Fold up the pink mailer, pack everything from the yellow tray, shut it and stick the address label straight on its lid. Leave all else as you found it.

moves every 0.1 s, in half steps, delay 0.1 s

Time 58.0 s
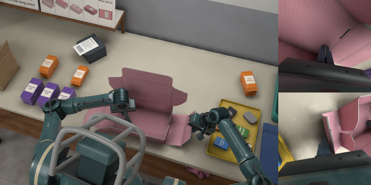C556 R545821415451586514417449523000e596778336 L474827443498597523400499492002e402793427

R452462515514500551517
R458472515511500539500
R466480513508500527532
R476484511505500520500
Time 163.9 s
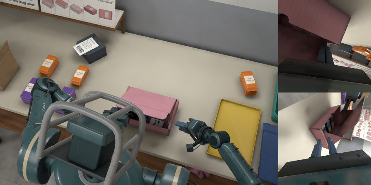C556 R534800411437554555451417526025e594764310 L475804440526539588404517521002e400757429

R483466497477472561503
R482462495477470565500
R485458496475470566503
R490458498475470566500
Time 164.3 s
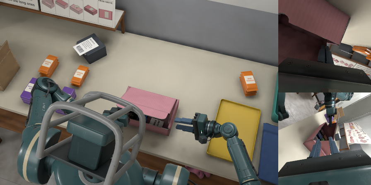C556 R530793410409526533486407535031e590776316 L475804440526539588404517521002e400757429

R493460499477472561500
R495468498479476551500
R497476497485482535500
R497490499493492519500
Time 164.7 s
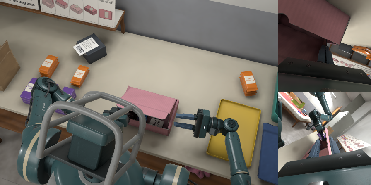C556 R529785409401490513515414549031e583785327 L475804440526539588404517521002e400757429

R500498500498498505505
hold
hold
R500500500500500500497
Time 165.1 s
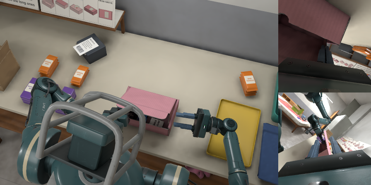C556 R529784409402486511518416551036e581787329 L475804440526539588404517521002e400757429

hold
hold
hold
R472498506497502499500e478524501
R446496511497502499467e469532505
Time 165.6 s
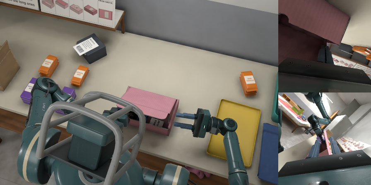C556 R529784409402486511518416551033e581787329 L475804440526539588404517521002e400757429

R439496510
R453496508
R473498503
L500502500498500501515
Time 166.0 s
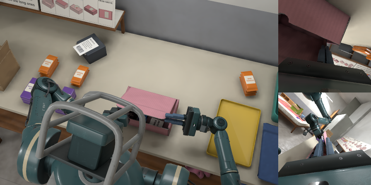C556 R518783411402486512518416552006e576792330 L475804440526539588404517521002e401757429

L500502500498500501509
hold
hold
L501498497
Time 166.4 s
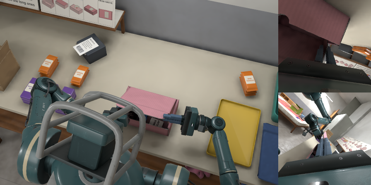C556 R517783411402486512518416552002e576792330 L474805440526540588404517521011e400757429

L498490481
L490482463498498501500
L471476460494492501505e498498501
L452472471487486501500e478490499
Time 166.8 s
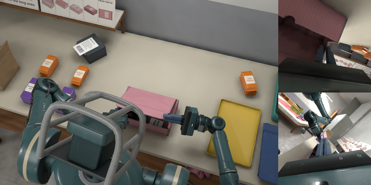C556 R517783411402486512518416552002e576792330 L473802435525541588403517519011e401757429

L434470499473480503496e438470495
L430468525459482506492e407446485
R497506497511500495500 L459462536448500506500e397424477
R496512495526500490500 L498454534443520506494
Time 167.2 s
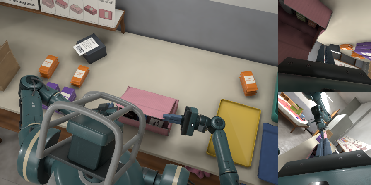C556 R517783411402486512518416551002e576792330 L460795436514561578401517505006e389751427

R497520493542500485500 L528454529440532503500
R498524495551500481500 L547460527440534503500
R498524496554500480500 L572478522446530502500
R499522498557500481500 L592496518455526503500
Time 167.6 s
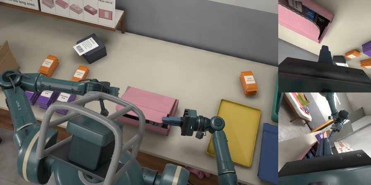C556 R516787409401494509508403523002e574794330 L467786443525587542404519519000e378737423

R500522500559500480500 L599508514460524505500
R502522504557500481500 L600510516467520504500
R501522506557500481500 L593518515471518504500e605506523
R501520508557502481500 L580528512476514504500
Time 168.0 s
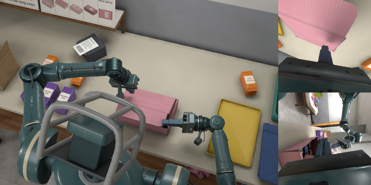C556 R516792410400504508494402482002e573795331 L488787447527596512407522528000e396737430

R501518508557502481500e500500496 L554540504486510502500
R502518510557502481500 L531546495494504501500
R502514510549500482500 L514542492
R501512508540500486500 L507532490
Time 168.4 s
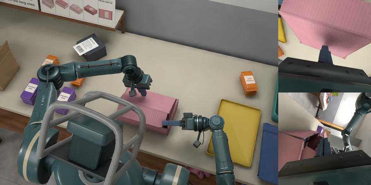C556 R517797411402514512481418446002e572796331 L499795447525597500408524532000e411741432

R501510508536500488500 L501522493
R502512505536500488500 L499516492
R503514512544500485500 L496516491
R505516515553500482500 L496516491
